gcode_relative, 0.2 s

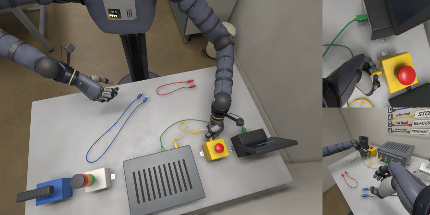R 403 -46 233, -39 57 -72, 82 57 0, 26, tips 15 26 124, 21 67 125, 4 68 125, -12 68 122, -28 70 109. L 603 382 36, 60 -51 -61, 13 -69 71, 1, tips 15 -36 105, 19 -58 108, 7 -45 63, -10 -43 56, -22 -42 51. Base. Camera 751 124 826, -38 4 -92, 5 100 2

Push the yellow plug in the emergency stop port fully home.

T1 G91 G1 X0.0 Y0.0 Z0.0 A0.0 B0.0 C0.0 S25.6
T2 G91 G1 X3.0 Y0.7 Z-1.4 A0.0 B0.0 C0.0 S0.0
M100 (base) -0.2 0.0 0.0
